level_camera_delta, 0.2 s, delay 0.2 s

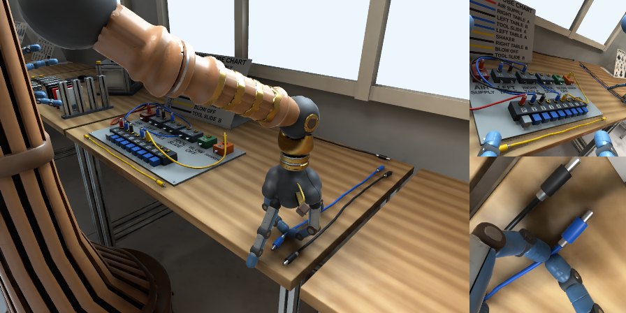R 122 496 607, 0 100 0, -72 0 69, 0, tips 0 -10 164, 128 0 172, 0 10 164, -134 0 167. L -663 260 1171, 98 -2 19, 5 -95 -32, 195, tips 0 110 179, 110 0 179, 0 -109 179, -109 0 179. Camera 505, 0 44 90, 100 0 0

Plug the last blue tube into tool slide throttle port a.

R499479501500500500500t500506496i504500497m500492494r513500507 L500500500500500500500t500501500i500500500m500500500r499500500
